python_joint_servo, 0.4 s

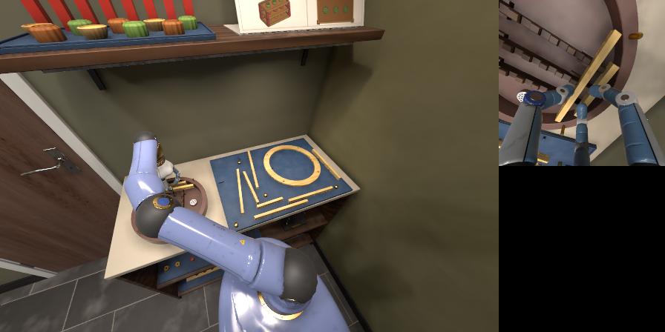R joints -59 69 -71 60 62 85 8, 573 311 913, 0 0 -100, 100 -7 0, 27, tips 0 -22 147, 18 11 147, -18 11 146. Torso joints 507. Base. Camera 16 125 1531, 65 -23 -73, -33 -94 0
arm.servo_j([-1.036, 1.202, -1.231, 1.052, 1.081, 1.478, 0.142])
arm.gripper.move(0.027)
arm.move_thumb(0.000, -0.022, 0.147)
arm.move_index(0.018, 0.011, 0.147)
arm.move_middle(-0.018, 0.011, 0.146)
torso.move(0.507)
base.move(0.000, 0.000, 0.000)

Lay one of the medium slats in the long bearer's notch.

arm.servo_j([-1.125, 1.073, -1.299, 1.382, 1.024, 1.427, -0.084])
